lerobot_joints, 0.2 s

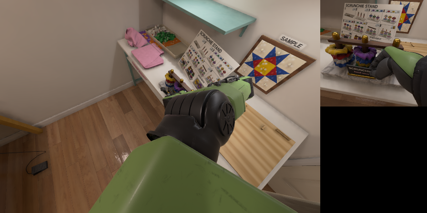R joints -46 59 133 -106 170, 216 -469 830, 39 -33 -86, -55 -83 7, 0, tips 15 40 123, 24 50 125, 6 53 125, -11 43 56. Torso joints 685. Base. Head -58 60. Camera 86 -56 1423, 26 -42 -87, -85 -53 0
{"j1.pos": -45.8, "j2.pos": 58.6, "j3.pos": 133.2, "j4.pos": -106.5, "j5.pos": 169.9, "grip.pos": 0, "thumb_x.pos": 15.1, "thumb_y.pos": 40.0, "thumb_z.pos": 123.5, "index_x.pos": 24.0, "index_y.pos": 50.4, "index_z.pos": 125.3, "middle_x.pos": 5.7, "middle_y.pos": 53.0, "middle_z.pos": 125.1, "ring_x.pos": -10.8, "ring_y.pos": 42.9, "ring_z.pos": 55.6, "t1.pos": 684.9, "forward.pos": 0.0, "left.pos": 0.0, "turn_left.pos": 0.0, "pan.pos": -58.0, "tilt.pos": 60.1}

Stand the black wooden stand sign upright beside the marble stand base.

{"j1.pos": -45.1, "j2.pos": 58.1, "j3.pos": 132.8, "j4.pos": -106.8, "j5.pos": 168.6, "grip.pos": 0, "thumb_x.pos": 15.2, "thumb_y.pos": 59.1, "thumb_z.pos": 115.5, "index_x.pos": 20.1, "index_y.pos": 38.3, "index_z.pos": 120.6, "middle_x.pos": 5.4, "middle_y.pos": 44.1, "middle_z.pos": 120.3, "ring_x.pos": -10.8, "ring_y.pos": 42.9, "ring_z.pos": 55.5, "t1.pos": 684.9, "forward.pos": 0.0, "left.pos": 0.0, "turn_left.pos": 0.0, "pan.pos": -58.0, "tilt.pos": 60.1}
